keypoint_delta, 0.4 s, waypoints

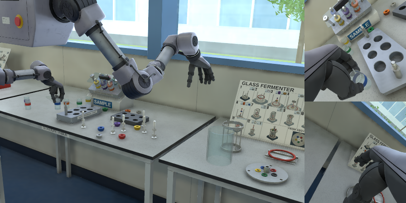R 212 322 1477, 0 100 0, 68 0 74, 96, tips 15 -12 123, 26 105 124, 5 106 125, -16 106 122, -40 102 103. L -530 517 1819, 0 100 0, -50 0 -87, 25, tips 15 -27 124, 22 -67 125, 5 -67 125, -12 -41 57, -27 -39 53. Base. Camera 1425, 1 27 96, 100 -3 0

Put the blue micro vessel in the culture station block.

R500499501500501499499501499t500500500i500500500m500500500r500500500l500500500 L563503500508499512493499485t503476492i499514496m500512496r500498499l500499498 B500500500
